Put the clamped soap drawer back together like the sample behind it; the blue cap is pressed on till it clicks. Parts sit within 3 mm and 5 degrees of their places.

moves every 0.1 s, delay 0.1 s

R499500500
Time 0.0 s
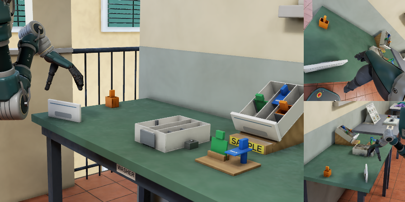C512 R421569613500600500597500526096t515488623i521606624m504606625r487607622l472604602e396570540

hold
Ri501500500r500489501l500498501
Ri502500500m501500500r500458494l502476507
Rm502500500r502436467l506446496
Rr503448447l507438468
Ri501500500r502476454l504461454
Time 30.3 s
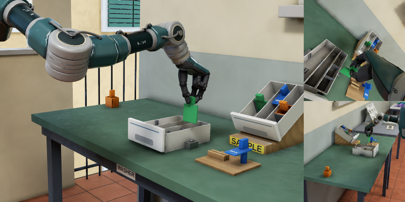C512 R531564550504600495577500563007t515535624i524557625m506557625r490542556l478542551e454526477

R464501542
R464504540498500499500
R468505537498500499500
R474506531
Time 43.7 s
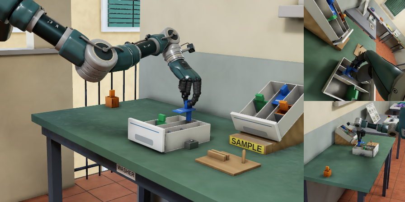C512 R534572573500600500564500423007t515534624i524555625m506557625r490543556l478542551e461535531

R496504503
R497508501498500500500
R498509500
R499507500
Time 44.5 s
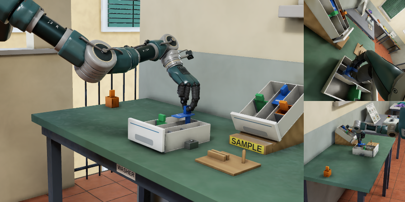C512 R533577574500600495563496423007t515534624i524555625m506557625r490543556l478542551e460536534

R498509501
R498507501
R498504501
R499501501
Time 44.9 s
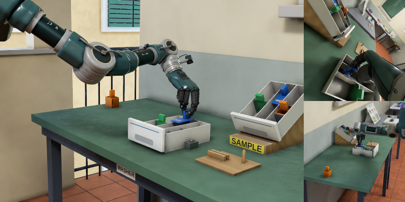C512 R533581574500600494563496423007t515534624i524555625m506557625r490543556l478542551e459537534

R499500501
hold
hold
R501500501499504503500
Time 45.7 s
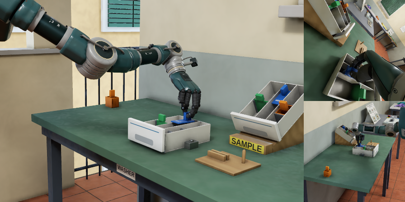C512 R533582574495600493559497420007t515534624i524555625m506557625r490543556l478542551e461534539

R497507499502500498500
R497508499502500497500
R497507499502500497500
R498507500
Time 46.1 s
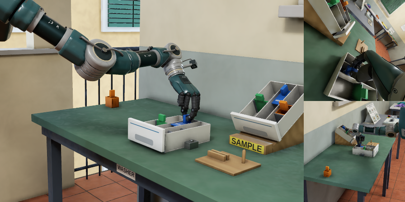C512 R533585574497600495559497419007t514534624i524555625m506557625r490543556l478542551e459536538

R498507500
R498507501
hold
R499503501
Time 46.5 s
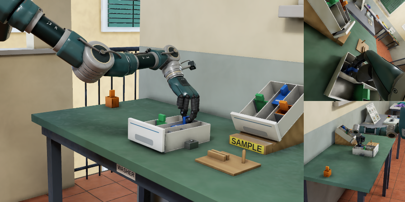C512 R533586574499600496559497419007t514534624i524555625m506557625r490543556l478542551e459537537

R499501501
R498500501
hold
hold
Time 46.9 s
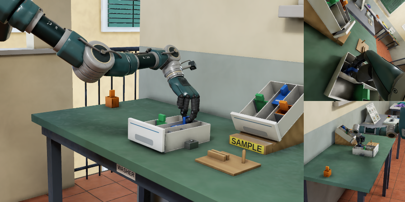C512 R533586574498600496559497419007t514534624i524555625m506557625r490543556l478542551e459537537

Rt503516495i498492497m500493497
R498499501t501505499i499497499m500498499
R498498501t500499500i500501500m500501500
R498497502t500499500i500501500
R499496501t500499500m500501500
R499495501
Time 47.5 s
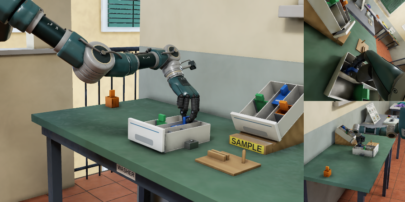C512 R533586574498600496559497419010t514533625i524557625m506559625r490543556l478542551e459537537

hold
hold
Ri500499499
Rm499499499
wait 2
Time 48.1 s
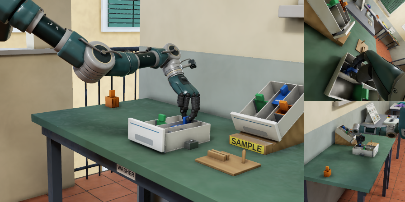C512 R533585574498600496559497419011t514532625i524557625m506559625r490543556l478542551e459537537

R498498501t500497499i500502499m500501499
R498497500t500492500i500510500m500509500r500498504l500499503
R498495500t501487500i500516500m500517499
R498493500t501487500i500518501m500517500r500498507l501498506
R499488501i500511501m501510501r500500504l500499504e505494498
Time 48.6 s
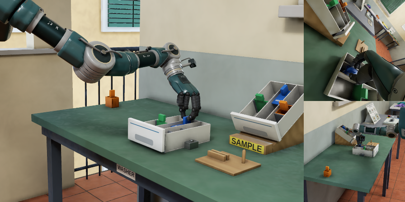C512 R533584574498600496559497419026t514526624i524566624m506567625r490542558l478541553e459537537

R500482501r500500504l500500503
R499472500r500500502l500500502
R499465500r500500502
R499466500r500500502
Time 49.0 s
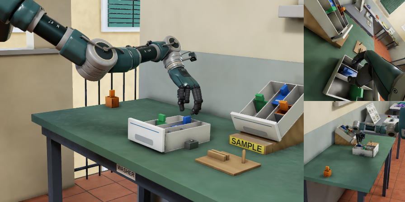C512 R533577574499600496559497419045t515517624i524577625m507577626r490541563l478540557e461535535

R499474500l500500501
R499486501r500499501
R499495501r500499501
hold
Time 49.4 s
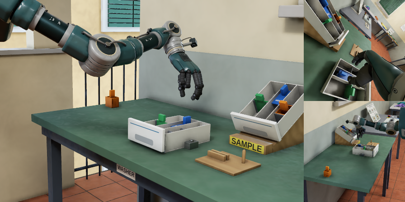C512 R533566574499600496559497419046t515517624i524577625m507577626r490541565l478540559e463531535

Rl501499501
B500501500
B498507500
B493518500
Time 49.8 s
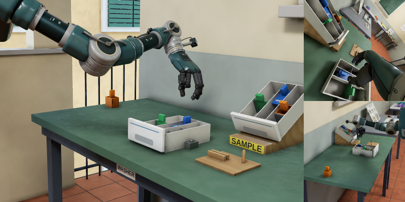C512 R533566574498600496559498419046t515517624i524577625m507577626r490540566l479539560e463531535

R497499502 B488532500
B483544500
B481553499
B479559499
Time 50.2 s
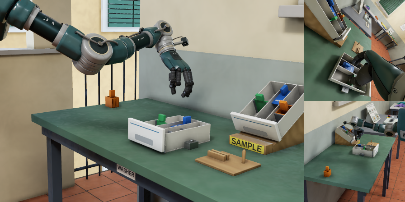C512 R526566584498600496559498419046t515517624i524577625m507577626r490540566l479539560e456531545

B478560499
B479558499
B481553499
B484545499
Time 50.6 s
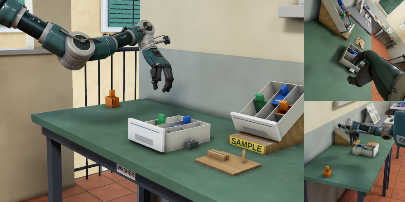C512 R509566608499600496558497419046t515517624i524577625m507577626r490540566l479539560e441531566

B487534500
B492521500
hold
hold
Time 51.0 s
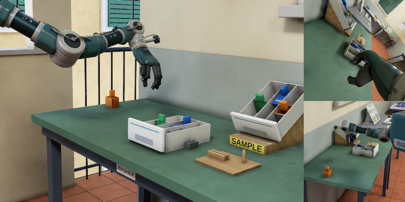C512 R501566619499600495558497419046t515517624i524577625m507577626r490540566l479539560e431531580

R499499499 B500500500
R493495508500496500500
R487491519500492500500
R485492522499487500500
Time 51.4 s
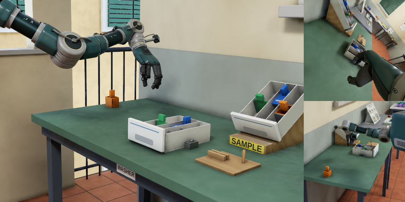C512 R500565620498600496561497421046t515517624i524577625m507577626r490540566l479539560e431532580

R488495518499483500500
R490497515500481501500
R491498514500480501500
R490498515500480500500
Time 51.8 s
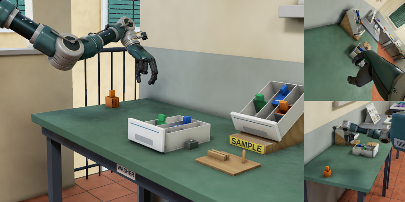C512 R496563627499600495576497435046t515517624i524577625m507577626r490540566l479539560e430533579

R489499516500480500500
R489499517500481500500
R490498515499481500500e502499492
R490498515499480501500
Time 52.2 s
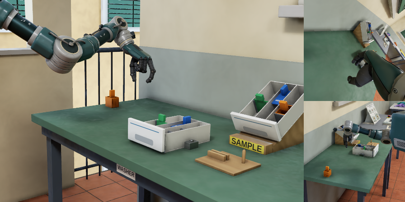C512 R492563635500600494593497463046t515517624i524577625m507577626r490540566l479539560e429535576

R489499516500480501500
R488500516500481500500
R488499516500481500500
R489498516500480500500
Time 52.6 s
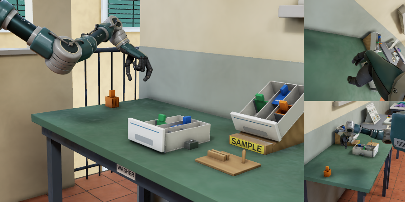C512 R488562641502600493600498491046t515517624i524577625m507577626r490540566l479539560e429536573

R489499516500480500500
R489500515500481500500
R489500515499481500500
R490499515499480500500
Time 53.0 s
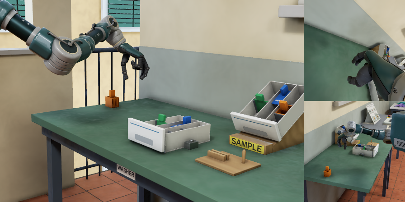C512 R484562647503600493598498519046t515517624i524577625m507577626r490540566l479539560e429536570

R490499516500480500500
R489499515500480500500e503496496
R489499515500481500500e504495497
R490499515500481500500
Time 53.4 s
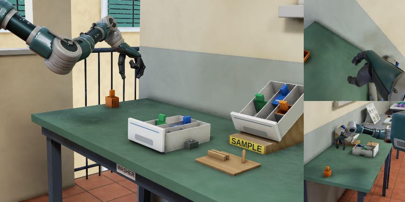C512 R480562654505600493588499547046t515517624i524577625m507577626r490540566l479539560e430535569

R489500516500481500500
R489500516499480500500
R489499516499480499500
R489499516500480499500
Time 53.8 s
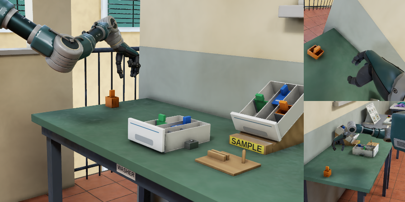C512 R477562660507600494574499567046t515517624i524577625m507577626r490540566l479539560e431534569

R489499516500481500500
R489500515500481500500
R489500516500480500500
R489501515500480499500
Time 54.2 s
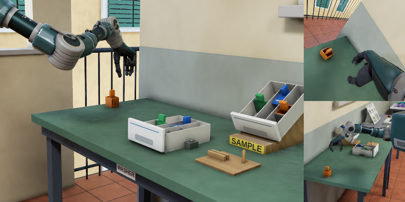C512 R473562667509599496549499587046t515517624i524577625m507577626r490540566l479539560e432532570

R489501516500481499500
R490502515500481500500
R490502515500480500500
R490502515500480499500
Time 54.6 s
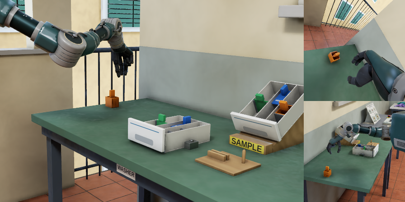C512 R469563673511599498522499597046t515517624i524577625m507577626r490540566l479539560e433530574

R490502515500481499500
R491502516500481499500
R491504516500480499500
R490505515500480500500
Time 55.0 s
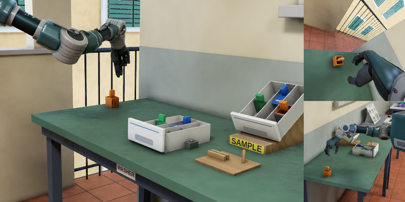C512 R466564680512599502494499600046t515517624i524577625m507577626r490540566l479539560e433528580

R490505513500481500500
R490505513500481499500
R490506512500480499500
R490508512500480499500e499487522
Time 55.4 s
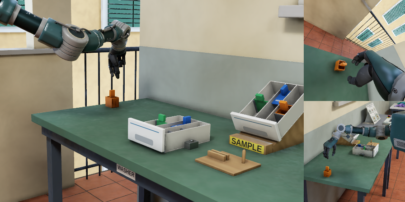C512 R462567686512599505466500594046t515517624i524577625m507577626r490540566l479539560e432526588

R490511513500481499500e500482523
R491514513500481499500e497481527
R491518512500482500500e491486530
R493519509501489500500e492492524
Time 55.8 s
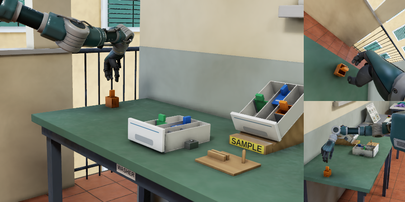C512 R459572691511599508441500581046t515517624i524577625m507577626r490540566l479539560e432520597

R495517505501495499500e494497514
R497510501500499499500
hold
hold
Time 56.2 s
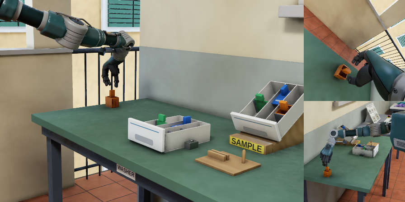C512 R458578693511599509435500576046t515517624i524577625m507577626r490540566l479539560e429518604

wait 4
R499499498
hold
hold
hold
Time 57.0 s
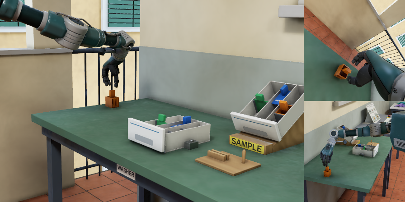C512 R458578693511599509435500576046t515517624i524577625m507577626r490540566l479539560e430518603

R498507500t500503501i500497500m500496500
R498514500500499500500t500505501i500495500m500494500e496498508
R498517500t500505500i500495500e496497509
R499515500t500505500i500495500m500494500e496498509
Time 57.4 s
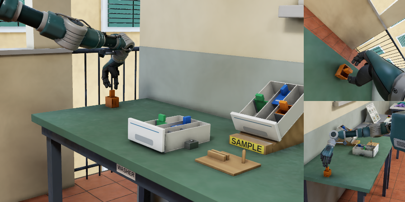C512 R457581693510599509435500576041t515519625i524575625m507574626r490540566l479539560e429519605

R499513499t500505500i500495500m500494500e494501508
R499508500t500505500i500495500m500494500
Rt500505500i500494500m500494500
R499501499t500506500i500494500m500494500
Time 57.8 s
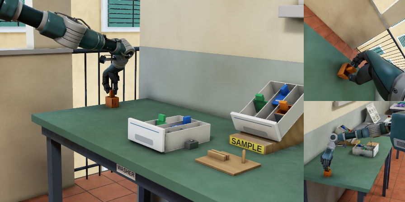C512 R458586693510599509435500576030t515524625i524569625m507568626r490540566l479539560e427518607

Rt500505500i500494500m500494500
Rt500505500i500494500m500494500
R498499499t500506500i500494500m500494500
Rt500506500i500494500m500494500
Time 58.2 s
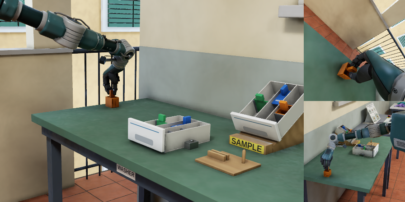C512 R458587693510599509435500576016t515530625i524562626m507560626r490540566l479539560e427519608

Rt500503500i500494500m500493500
Rt500503499i499498500m499497499
Rt500510497i499496498m499495497r500500499l500500499
Rt501518494i498495497m499494496r500500497l500500497
